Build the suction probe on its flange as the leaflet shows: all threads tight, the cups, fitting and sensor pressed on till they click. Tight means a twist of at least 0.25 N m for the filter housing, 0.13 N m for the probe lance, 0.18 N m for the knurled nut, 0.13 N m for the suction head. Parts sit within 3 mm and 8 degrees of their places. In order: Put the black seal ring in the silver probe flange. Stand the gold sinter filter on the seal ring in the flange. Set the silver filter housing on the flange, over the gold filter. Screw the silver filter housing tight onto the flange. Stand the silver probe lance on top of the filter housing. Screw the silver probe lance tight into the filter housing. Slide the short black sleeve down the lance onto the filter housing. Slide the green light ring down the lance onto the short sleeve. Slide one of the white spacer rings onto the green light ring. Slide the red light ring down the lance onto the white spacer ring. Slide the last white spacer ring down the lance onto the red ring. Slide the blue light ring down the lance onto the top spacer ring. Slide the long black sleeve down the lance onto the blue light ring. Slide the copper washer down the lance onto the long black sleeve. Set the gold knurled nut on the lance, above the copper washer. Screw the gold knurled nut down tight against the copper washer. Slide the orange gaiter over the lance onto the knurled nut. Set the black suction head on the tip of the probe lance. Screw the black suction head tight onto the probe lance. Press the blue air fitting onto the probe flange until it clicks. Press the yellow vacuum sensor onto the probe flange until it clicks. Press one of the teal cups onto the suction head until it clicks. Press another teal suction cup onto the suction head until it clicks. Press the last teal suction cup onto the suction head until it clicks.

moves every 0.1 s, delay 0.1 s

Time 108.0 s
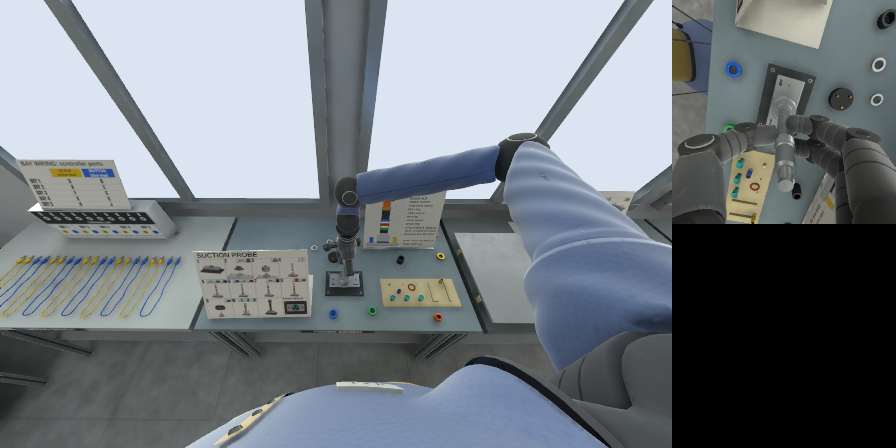C549 R507694366500600500482500598008t500482658i515511660m485512661e609575366 E491548

R500498499500501500500t500501499i500498499m500499499e500493501
R500499499500503500500t500499500i500501500m500501500e499489502
R499499499500504500500t500498500i500502500m500502500e500489502
R500499498499499500500t500497500i500504500m500504500e499489502
R500499499500479500500t500496500i500506500m500506500e498490502
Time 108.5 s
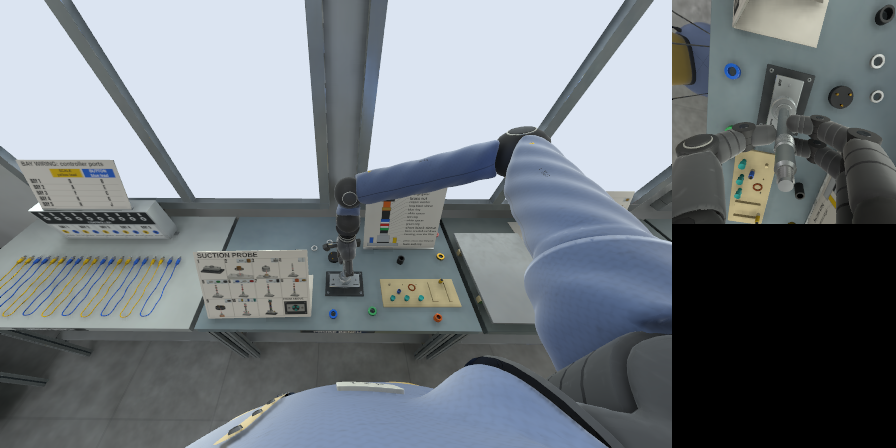C549 R508695366500600500485500599011t500480659i515512660m485514661e608572368 E491548

R500498500500460500500t500494500i500511500m500510500
R500498499500452500500t500498500i500510500m500507500
R500498499500451500500i500506500e500491501
R500499499500450500500i500501500
R499498500500449500500e498489502
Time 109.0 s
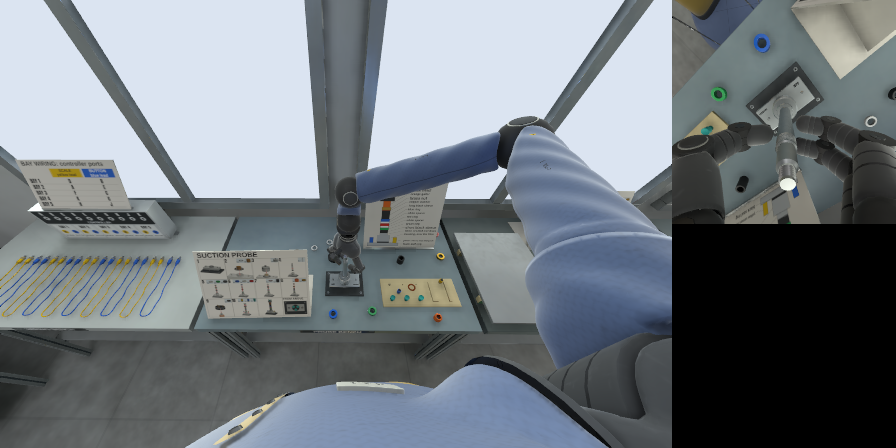C549 R508694367500600500422500563025t500476659i515523660m485523661e606567369 E491548

R499499499500450500500m500500499
R499498500501453500500e497489502
R500499499501456500500e500496500
R499499500500454500500
R499499500500452500500
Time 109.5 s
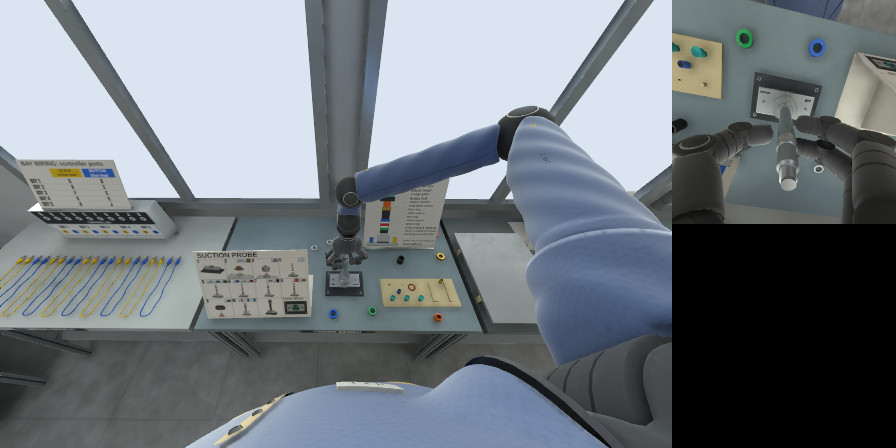C549 R508695367500600500402500482024t500476659i515522660m485523660e605562370 E491548

R498498500500450500500
R499498499500450500500
R499499500501450500500e495489502
R499499499501451500500
R498498499500450500500
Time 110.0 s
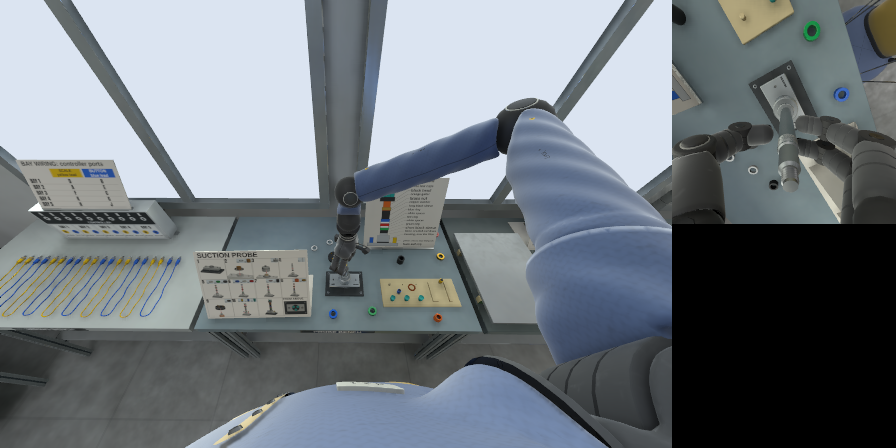C549 R508695367500600500454500411024t500476659i515522660m485523660e602558371 E491548

R498498499500450500500
R498499498500450500500e493487503
R498499498501451500500
R498498499501450500500
R499498498500449500500e493488502
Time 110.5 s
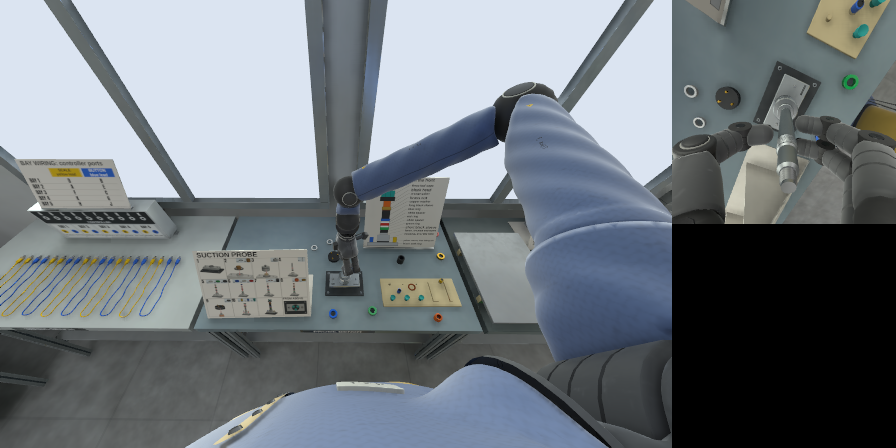C549 R507694367500600500542500409024t500476659i515522660m485523660e598551373 E491548

R499499498500450500500
R498499498500450500500
R499499498500450500500e491489502
R499498498500450500500
R499498498500450500500e491485502
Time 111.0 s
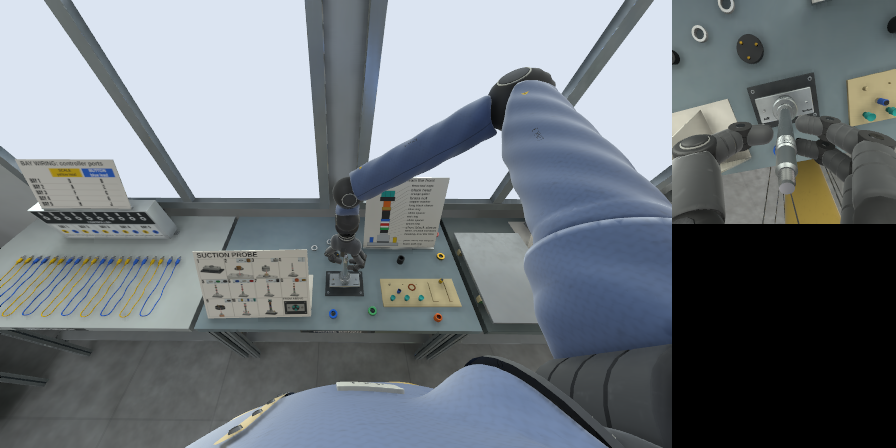C549 R507694367500600500598500479024t500476659i515522660m485523660e594545374 E491548

R500499498500450500500
R500498498501451500500
R500499497500451500500e492489501
R500498498500450500500t500503500i500497500m500497500
R500498499500450500500t500505500i500495500m500495500
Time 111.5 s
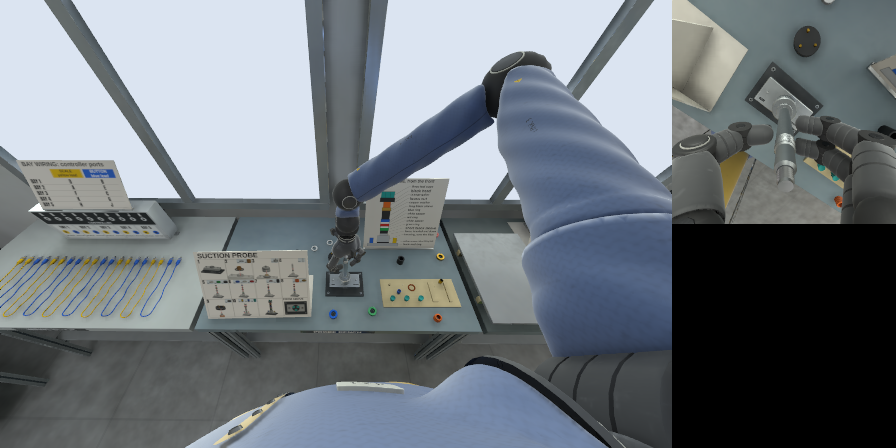C549 R507695366500600500577500564024t500476659i515522660m485523660e588539375 E491548

R500499498500451500500i500495500e492487500
R499499498500462500500t500504500i500495500m500495500
R500499498500480500500t500498500i500495500m500495500e505503499
Ri500495500e512510499
R500499500500501500500i500495500m500495500e513513499
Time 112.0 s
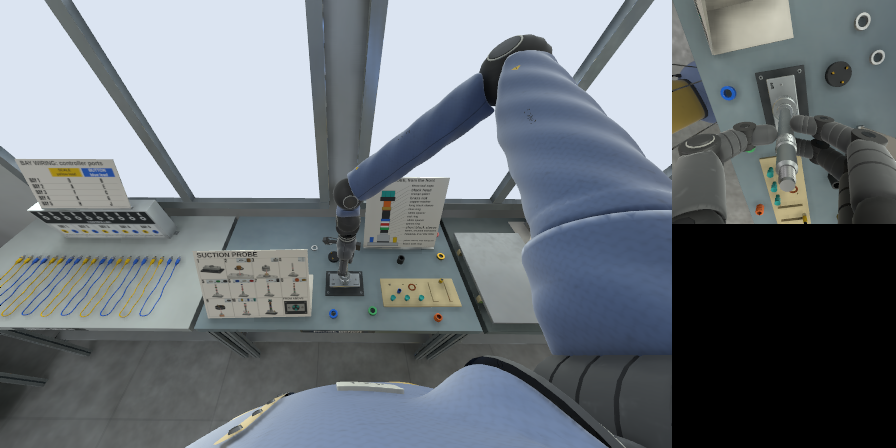C549 R508694366500600500523500597013t500480659i515515660m485516660e585532375 E491548

R499499499500515500500i500500499m500495500e523528497
R498499499500534500500i500501500e525534496
R499499499500546500500t500502500i500499500m500500499
R498499499500549500500t500505499i500496499m500499499
R497499499500550500500t500507497i500494498m500497498
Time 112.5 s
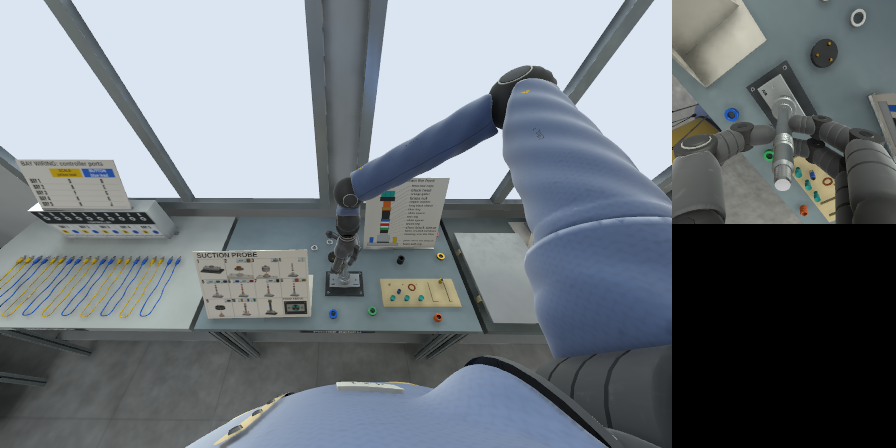C549 R507694366500600500568500574012t500478659i515513660m485512660e594544374 E491548

R498499499500550499500t500507496i500494497m500495497
R498499500500550499500t500506497
R498499500500549500500t500506497i500494497m500493497e508511498
R498498500501549500500i500494498
R498498500501549500500
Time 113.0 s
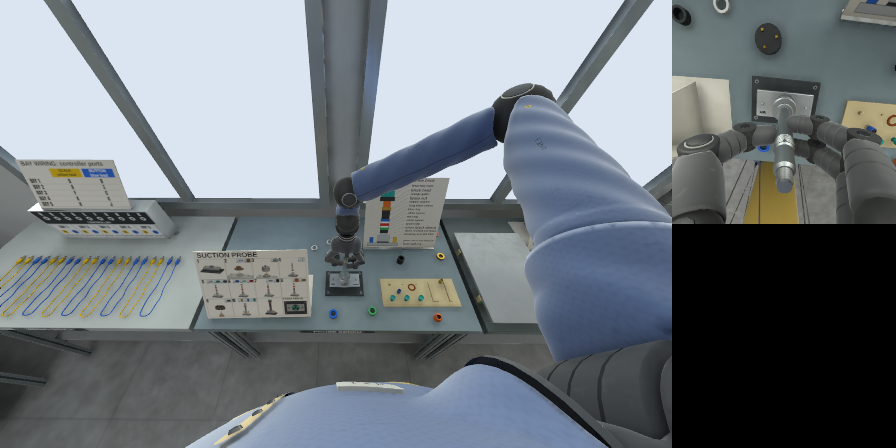C549 R507694367500600500600500493008t500481658i515511660m485512660e598552373 E491548

R498499501500550500500t500506497e509512497
R499499501500550500500
R499499501500550500500
R499499501500550500500e510513496
R499499501500549500500
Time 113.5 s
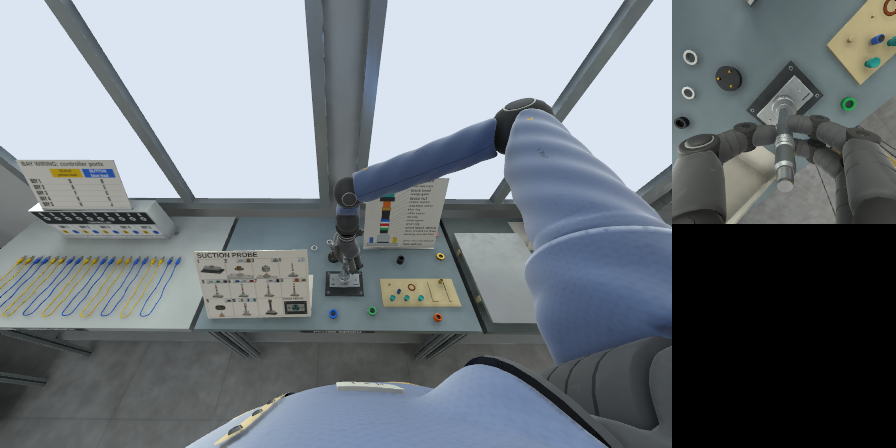C549 R507695367500600499555500417008t500481658i515511660m485512660e602558372 E491548

R499499501500549500500e506509497
R500499501500549500500
R500499501501547500500e505502498
R500499501501546500500
R500499501500547500500e503504498
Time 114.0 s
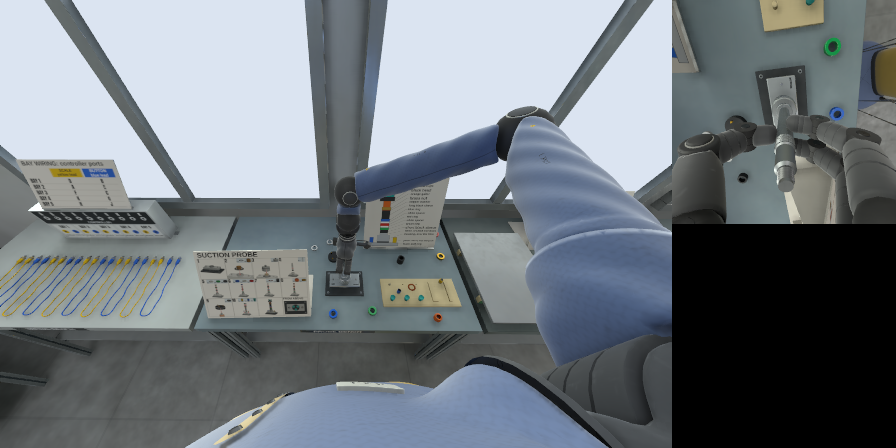C549 R508695367500600500472500404008t500482658i515511660m485513660e604562370 E491548

R500499501500549500500
R500499500500550500500
R500499500500550500500
R500499500500550499500e504510497
R500499500500549499500
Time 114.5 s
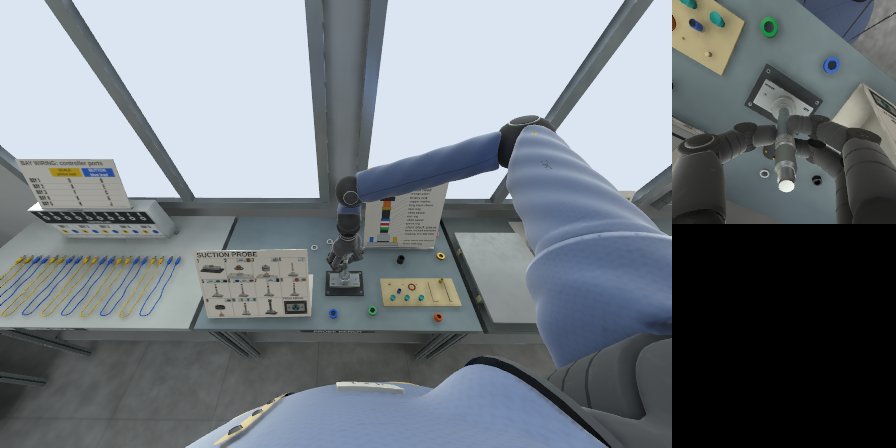C549 R508694367499600500407499462008t500482658i515511660m485512660e607566369 E491548

R500499500500550500500
R500499499500550500500e506509496
R500499499500549499500
R500499499500550499500
R500499499500550500500e505510496
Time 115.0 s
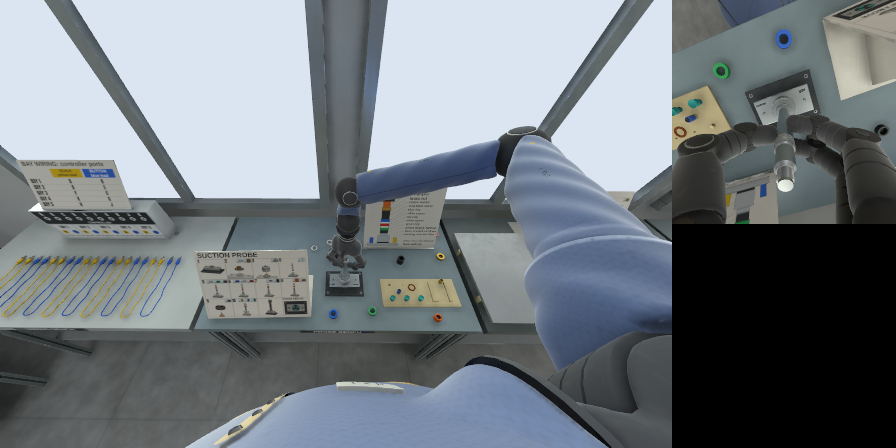C549 R508695366500600500413500549008t500481658i515511660m485512660e608572368 E491548

R500499499500550500500
R499499499500550500500
R499499499500543500500e502508497
R499499498500525499500
R499499498500509499500
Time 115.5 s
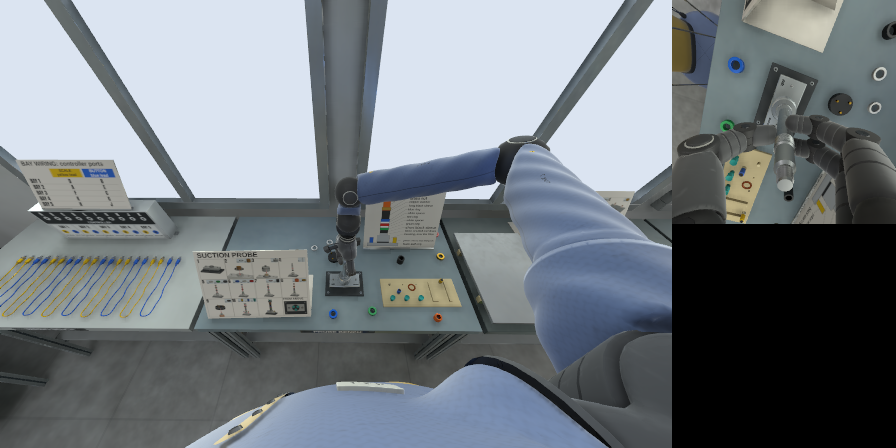C549 R507695366500600500478500598008t500481658i515511660m485512660e609577366 E491548

R499499498500501500500
hold
R500499498500500500500t500504499i500496498m500495498
R499499499500502500500t500501500i500499500m500499500e500495501
R499499499500503500500t500499500i500501500m500501500e499488503
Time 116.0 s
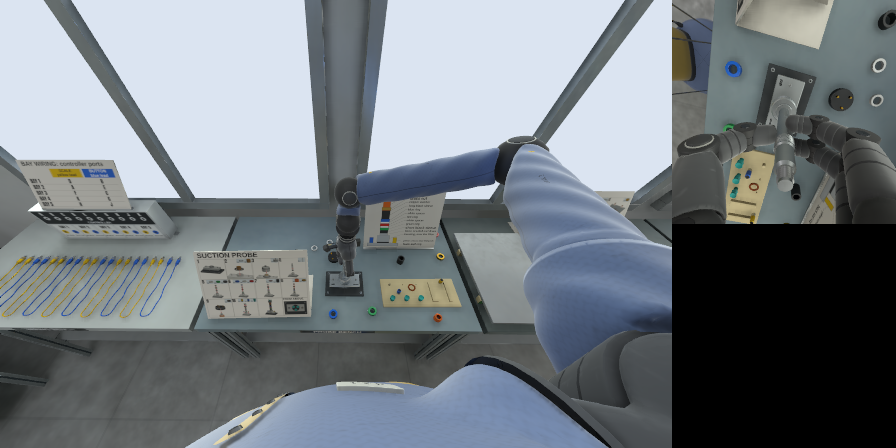C549 R507695366500600500482500598008t500481659i515511660m485512660e609577366 E491548

R499499498500503500500t500497500i500503500m500503500e498488503
R499499499500497500500t500496500i500504500m500504500e499490502
R500499499500478500500t500494500i500507500m500507500e501491501
R501499499500459500500t500496500i500511500m500509500
R501498499500451500500t500499500i500508500m500507500
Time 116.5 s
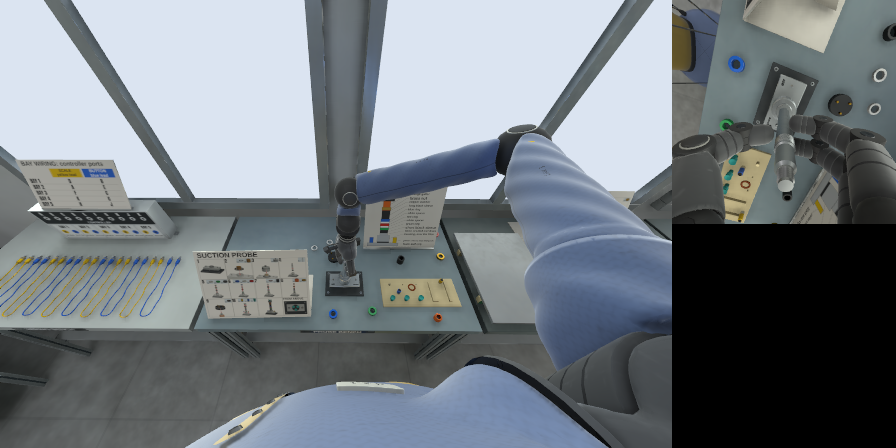C549 R508695366500600500464500593019t500476659i515516660m485517660e607571368 E491548

R500498500500450499500m500503500e499491502
R499498500500450499500i500501500m500501500e497489503
R499499500500451500500t500501500e497490502
R499499500500451500500
R500499499500450500500e498489502
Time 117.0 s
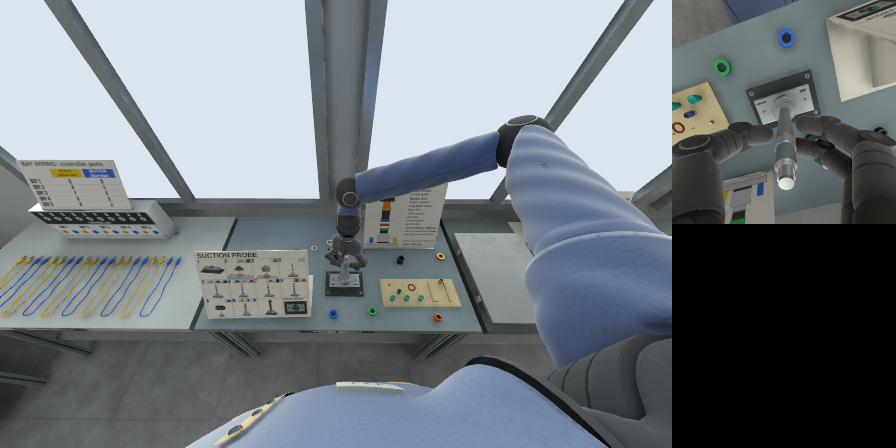C549 R508695367500600500404500529024t500476659i515523660m485522660e606566369 E491548

R499499499500450500500
R499498500501451500500
R499498500500453500500e503500499
R499498500500453500500
R499499499500452500500e499494501
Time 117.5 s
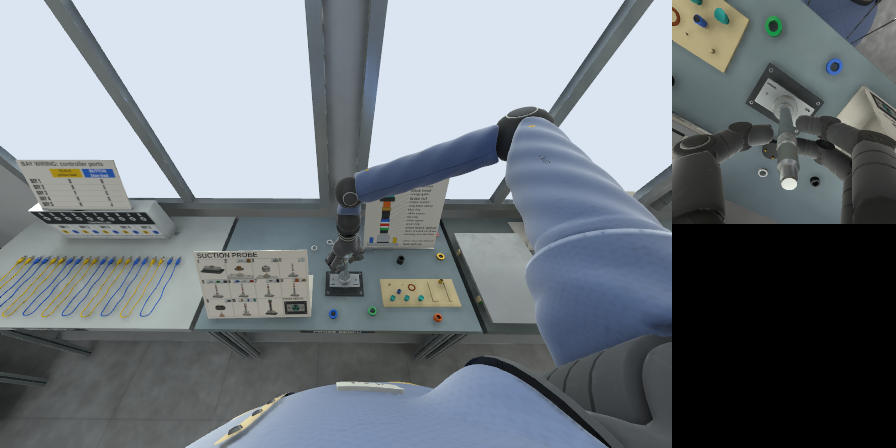C549 R508695367500600499417500444024t500476659i515523660m485522660e604562370 E491548

R498499499501451500500
R498499499501450500500e494487503
R498498499500450500500
R498498499500451500500
R499498499500450500500
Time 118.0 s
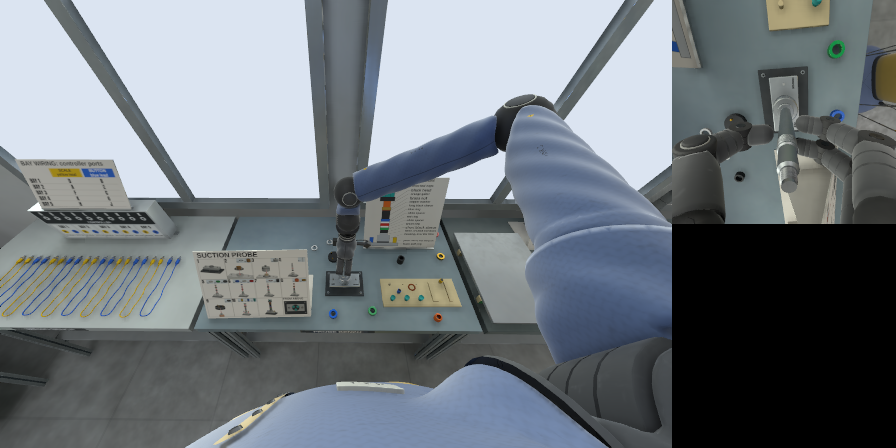C549 R507694367500600500493500400024t500476659i515523660m485522660e601557372 E491548

R499500498500450500500e495488503
R498499499500450500500
R498498499501450500500
R499498498500450500500e494489502
R499499497500450500500
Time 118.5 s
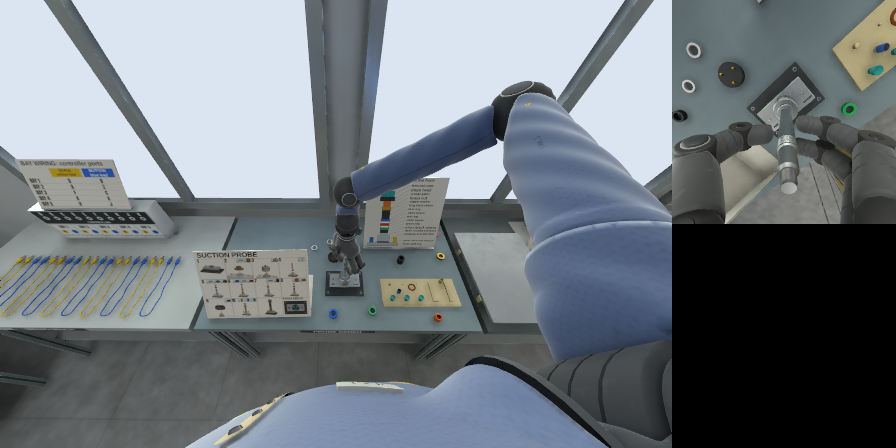C549 R507695367500600500574500433024t500476659i515523660m485522660e598551373 E491548

R498498498500450500500e493486502
R500500497500451500500
R499498498500450500500
R500498498500450500500e494488501
R500499498500451500500
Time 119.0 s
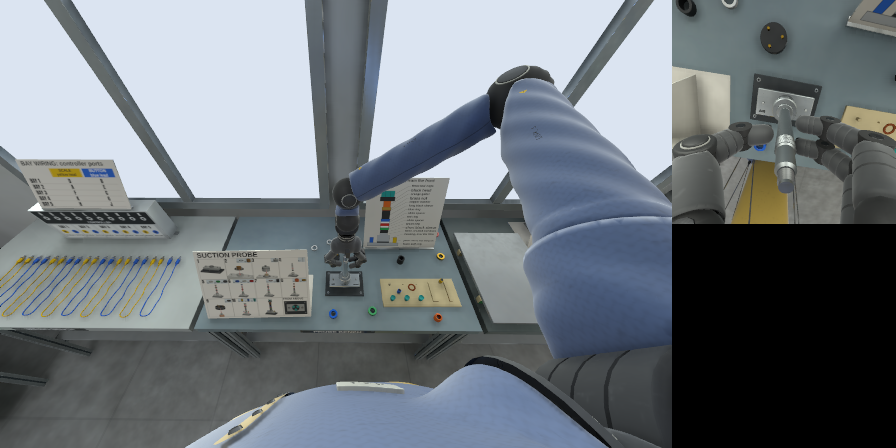C549 R507695367500600500598500519024t500476659i515523660m485522660e593544374 E491548

R500498498500450500500e493487501
R500498497500450500500t500505500i500494500m500495500e492486501
R499498498500450500500
R500499498500452500500m500495500e492487501
R500499499500466500500t500503500i500494500m500495500
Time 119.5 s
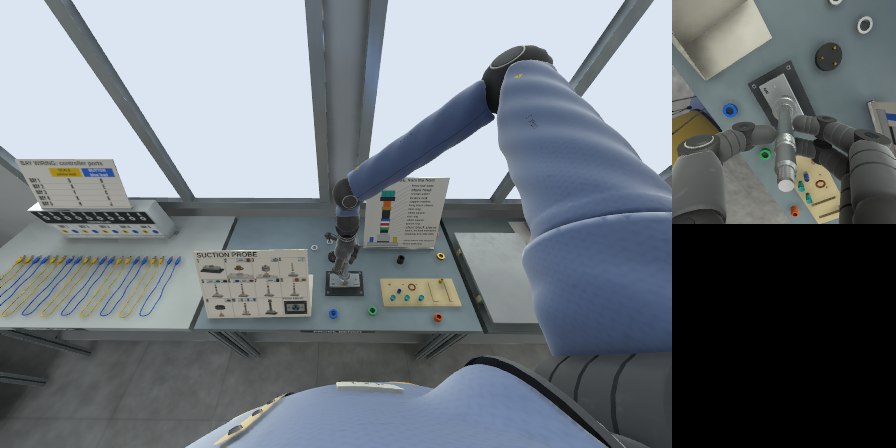C549 R507694366500600500546500589016t500480659i515518661m485519660e587536375 E491548

R499499499500483501500t500498500i500494500m500495500e506503499
R500499499500496500500m500495500e514514498
R500499499500503500500i500494500m500495500e515515498
R499499499500519500500i500500499m500495500
R498499499500537500500t500502499i500498498m500499499
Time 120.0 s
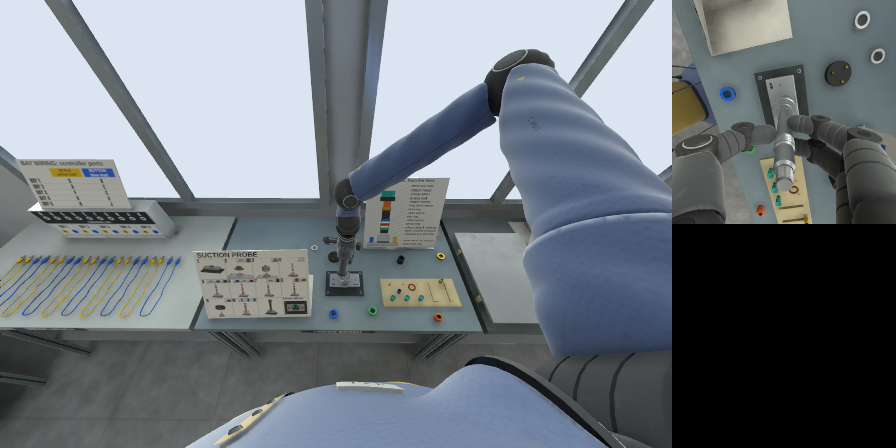C549 R507695366500600500528500596011t500479659i515512661m485512661e589538375 E491548

R498499498500548500500t500508497i500495497m500496497
R498499499500551500500t500512494i500491495m500493495
R499499499500551500500t500513494i500490495m500490494e508515498
R498499499500550499500t500511494
R498499500500550500500t500512494i500490495m500488494
